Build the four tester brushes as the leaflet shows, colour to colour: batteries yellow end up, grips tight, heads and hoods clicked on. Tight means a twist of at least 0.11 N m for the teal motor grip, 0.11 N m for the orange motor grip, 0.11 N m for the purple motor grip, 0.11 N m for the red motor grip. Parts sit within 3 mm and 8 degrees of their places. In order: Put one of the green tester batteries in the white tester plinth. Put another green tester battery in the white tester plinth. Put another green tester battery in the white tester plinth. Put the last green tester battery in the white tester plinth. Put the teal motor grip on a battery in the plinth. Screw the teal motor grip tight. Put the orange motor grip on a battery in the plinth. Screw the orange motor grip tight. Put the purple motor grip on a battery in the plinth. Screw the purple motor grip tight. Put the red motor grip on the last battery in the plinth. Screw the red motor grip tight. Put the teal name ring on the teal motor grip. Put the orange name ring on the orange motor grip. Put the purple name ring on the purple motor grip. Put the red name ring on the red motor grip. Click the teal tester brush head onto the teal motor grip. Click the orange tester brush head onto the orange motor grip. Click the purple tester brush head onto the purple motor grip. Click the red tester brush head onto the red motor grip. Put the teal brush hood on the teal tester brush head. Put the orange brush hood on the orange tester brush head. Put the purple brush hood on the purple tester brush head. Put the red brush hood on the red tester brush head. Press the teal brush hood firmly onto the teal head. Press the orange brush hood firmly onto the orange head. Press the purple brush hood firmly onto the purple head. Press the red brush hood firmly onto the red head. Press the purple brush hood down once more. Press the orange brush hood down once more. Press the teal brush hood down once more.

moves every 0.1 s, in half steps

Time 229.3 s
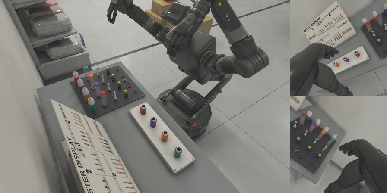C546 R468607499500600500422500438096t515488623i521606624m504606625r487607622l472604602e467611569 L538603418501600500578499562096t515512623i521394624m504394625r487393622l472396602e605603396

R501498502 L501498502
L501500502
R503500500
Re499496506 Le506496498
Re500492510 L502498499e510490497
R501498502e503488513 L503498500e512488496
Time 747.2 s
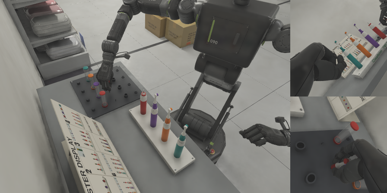C546 R451676434500600500470500405006t516536624i524557625m506557625r490541557l479541552e484595523 L596657340422561489562577484000t535435602i521458564m506460564r490462559l478463555e707603365

R497482500r499501499l500501499
R500484500t500511496r499501499
R502486499i498494498r500502499
R502492499t500512496
Rm500494497
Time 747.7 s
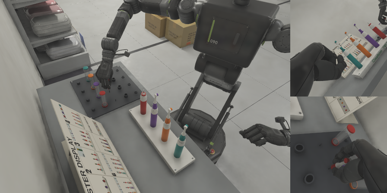C546 R451673434500600500470500405006t516536624i524557625m506557625r490543556l478542551e484594524 L596657340422561489562577484000t535435602i521458564m506460564r490462559l478463555e707603365

hold
hold
R500490500
R500480500
R499468498
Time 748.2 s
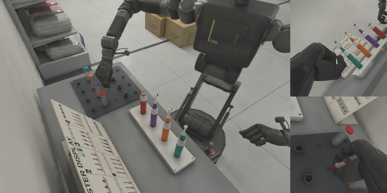C546 R451670434500600500470500405006t516536624i524557625m507557625r490543556l478542551e484593525 L596657340422561489562577484000t535435602i521458564m506460564r490462559l478463555e707603365

R499460498
R500448500
R502436499
R505426496
R511420491500496500500
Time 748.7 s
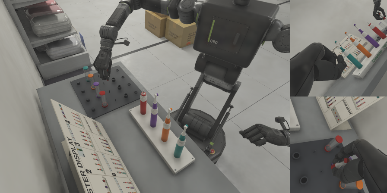C546 R452655434500600500470500405006t516536624i524557625m507557625r490543556l478542551e486590528 L596657341422561489562577484000t535435602i521458564m506460564r490462559l478463555e707603365

R530424480499486498500
R552430468497476500500
R565434460496472501500
R569438454497470500500
R570442450497470500500
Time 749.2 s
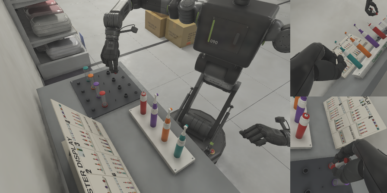C546 R467637424500600497492497400006t516536624i524557625m507557625r490543556l478542551e486589527 L596657341422561489562577484000t535435602i521458564m506460564r490462559l478463555e707603365

R571450447497472500500
R568460442497478500500
R571470435499486498500
R568482429t499511496i499493498m499495498e470518432
R570494428e471516426
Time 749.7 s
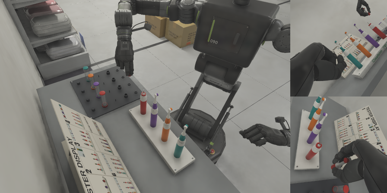C546 R485629408500600496506496400006t515536624i524557625m506557625r490543556l478542551e479594513 L596657340422561489562577484000t535435602i521458564m506460564r490462559l478463555e707603365

R564498433
R557500440
R550500451
R544506462498500501500
R528518474
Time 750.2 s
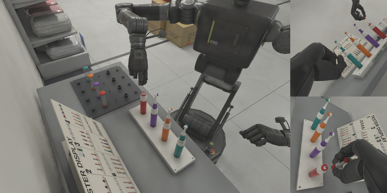C546 R499630395500600495506495400005t515537623i524557625m506557625r490543556l478542551e474598496 L596657340422561489562577484000t535435602i521458564m506460564r490462559l478463555e707603365

R513528487
R503528497
R501520502
hold
hold
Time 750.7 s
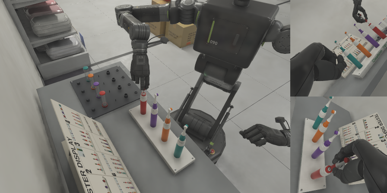C546 R500635394500600495505495400005t515537623i524557625m506557625r490543556l478542551e474600494 L596657340422561489562577484000t535435602i521458564m506460564r490462559l478463555e707603365

hold
hold
R498500501
hold
R498500501
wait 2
R500500500
R499502498
hold
R500502500
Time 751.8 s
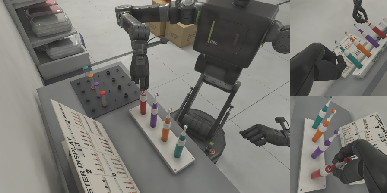C546 R500636394500600495505495400005t515537623i524557625m506557625r490543556l478542551e474601494 L596657340422561489562577484000t535435602i521458564m506460564r490462559l478463555e707603365

R500502500
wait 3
R500500500
hold
R500502500
R500502500
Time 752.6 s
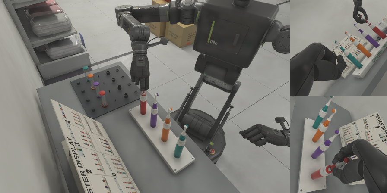C546 R500637393500600495506495400005t515537623i524557625m506557625r490543556l478542551e474601494 L596657340422561489562577484000t535435602i521458564m506460564r490462559l478463555e707603365

R500504500t500511497i498493497
hold
hold
hold
R498500501
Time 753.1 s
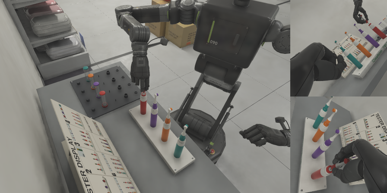C546 R500637393500600495505495400006t514536624i523556625m506557625r490543556l478542551e474601494 L596657340422561489562577484000t535435602i521458564m506460564r490462559l478463555e707603365

R498502501
R498506501
R500506500
R500508500
R498508501
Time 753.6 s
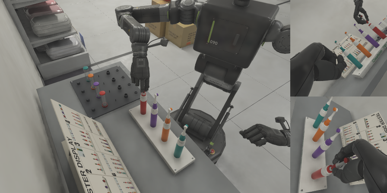C546 R500638393500600495505495400005t514536624i523556625m506557625r490543556l478542551e474602494 L596657340422561489562577484000t535435602i521458564m506460564r490462559l478463555e707603365

R498510501
R500510500
R500508500
R501506502
hold
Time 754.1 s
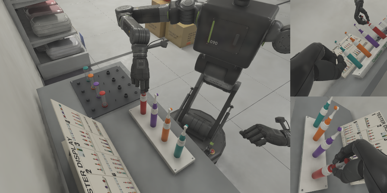C546 R500640393500600495505495400005t514536624i523556625m506557625r490543556l478542551e475602495 L596657340422561489562577484000t535435602i521458564m506460564r490462559l478463555e707603365

hold
hold
R498504501t502518493i498491496m500492496
R498506501t502521492i498489496m500490496
R500508500
R500510500t502520492
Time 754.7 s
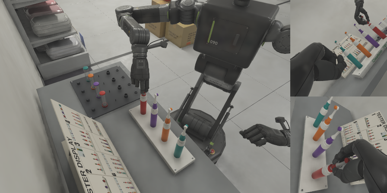C546 R500640393500600495505495400004t514537624i524556625m506556625r490543556l478542551e475602495 L596657340421561489562577484000t535435602i521458564m506460564r490462559l478463555e707603365

R500510500
R500512500t502521491
R500512500
R500514500
R500516500
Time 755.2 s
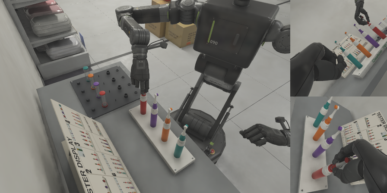C546 R500641393500600494505494400004t514537623i524555625m506556625r490543556l478542551e475603495 L596657341421561489562577484000t535435602i521458564m506460564r490462559l478463555e707603365

R500516500
R500514500
R500512500
R500514500
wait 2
R497512500t503519493i498491496m500492496
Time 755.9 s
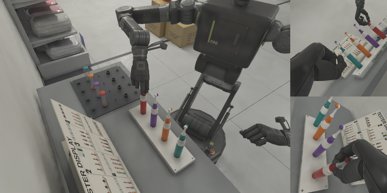C546 R500642393499600494505494400004t514537623i524555625m506556625r490543556l478542551e475603495 L596657341421561489562577484000t535435602i521458564m506460564r490462559l478463555e707603365

R498510501t503517494i498492497
R498506501t502515495m500493497
R500504500t502514495i498493497m499494497
R500502500
R498498501t502513496m499494498
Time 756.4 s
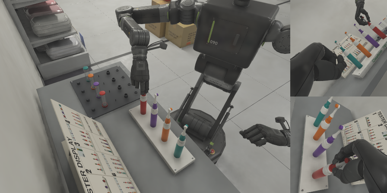C546 R500642393500600495505495400005t515536624i524556625m506556625r490543556l478542551e475603495 L596657340421561489562577484000t535435602i521458564m506460564r490462559l478463555e707603365

R498496501i498494498
R500494500
R500494500t502512496
R500494500m500494497
hold
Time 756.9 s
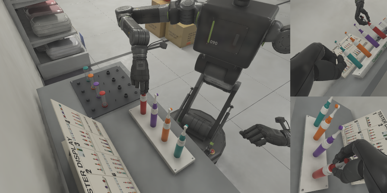C546 R500641393500600495506495400005t515536624i523557625m506557625r490543556l478542551e475603495 L596657340422561489562577484000t535435602i521458564m506460564r490462559l478463555e707603365

R500494500
hold
hold
Rt501506498i499496499m500497499
Rt499500500i500499500m500499500
Rt500499500i500501500m500501500
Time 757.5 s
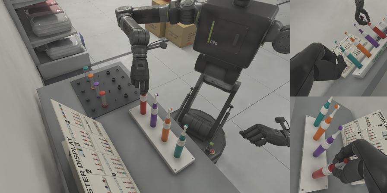C546 R500641393500600495506495400007t515535624i523557625m506557626r490543556l478542551e475603495 L596657340422561489562577484000t535435602i521458564m506460564r490462559l478463555e707603365

Rt500499500i500502500m500502500
Rt500499500i500502500m500502500
Rt500498500i500503500m500503500
Rt500492500i500508500m500509500r500498504l500498502
Ri500508500r500499503l500499503
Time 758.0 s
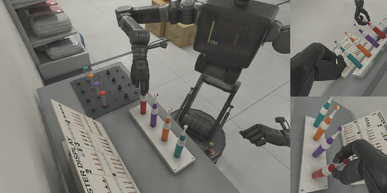C546 R500640393500600495505495400016t515531624i523562625m506562626r490543557l478541552e475602495 L596657340422561489562577484000t535435602i521458564m506460564r490462559l478463555e707603365

Ri500506500r500498507l501498505
Rr500499504l500499504
Rm500501499r500500504
Rr500500502l500500502
Rr500499503l501499503
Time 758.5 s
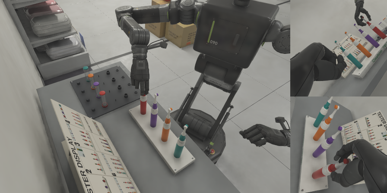C546 R500641393500600495505495400028t515526624i524568625m506568625r490541564l478539558e475602495 L596657340422561489562577484000t535435602i521458564m506460564r490462559l478463555e707603365

hold
hold
R498490501
R498482501
R500472500
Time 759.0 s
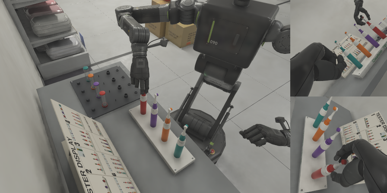C546 R500638393500600495505495400028t515526624i524568625m506568625r490540566l479539560e475602495 L596657340422561489562577484000t535435602i521458564m506460564r490462559l478463555e707603365

R501466502
R498456501
R498448501
R498440501
R503434497
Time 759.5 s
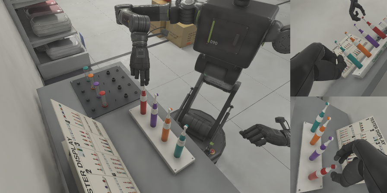C546 R500625394500600495505495400028t515526624i524568625m506568625r490540566l479539560e474598493 L596657340422561489562577484000t535435602i521458564m506460564r490462559l478463555e707603365

R515448475502502499500e495480455
R531468449502504499500
R542486432503506500500
R549496424503506500500
R549498421500508500500
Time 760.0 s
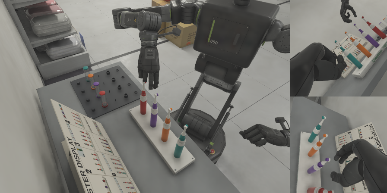C546 R510619379500600497501497400028t515526624i524568625m506568625r490540566l479539560e474596474 L596657340422561489562577485000t535435602i521458564m506460564r490462559l478463555e707603365

R549498424500508500500
R547498428500508500500
R548500430500506500500
R547504431500506500500e531490418
R548502430500508500500
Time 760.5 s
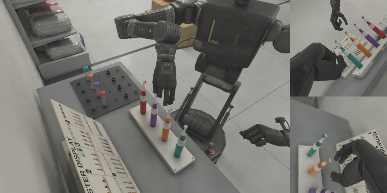C546 R523620359500600498495498400028t515526624i524568625m506568625r490540566l479539560e480595450 L596657340422561489562577484000t535435602i521458564m506460564r490462559l478463555e707603365

R549500427500508500500
R547500425500508500500
R545496425500508500500
R544500431500506500500
R532520448500504500500
